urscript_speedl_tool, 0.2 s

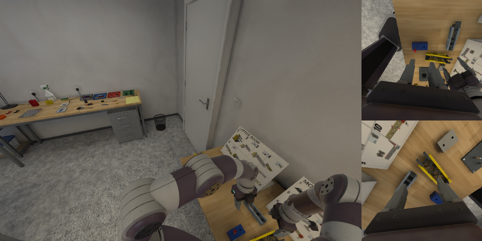R 477 782 205, -1 100 1, -30 0 -95, 76. L 294 666 247, 10 98 -20, 98 -6 19, 36. Base. Camera 917, 0 57 82, 100 0 0

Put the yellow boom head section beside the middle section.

speedl(in_tool([0.050, 0.076, 0.003, 0.01, 0.02, -1.18]), a=5) # right
rq_move(48) # right
speedl(in_tool([-0.116, -0.045, 0.155, 0.20, -0.37, -0.07]), a=5) # left
rq_move(158) # left
set_base([0.000, 0.000, 0.00])
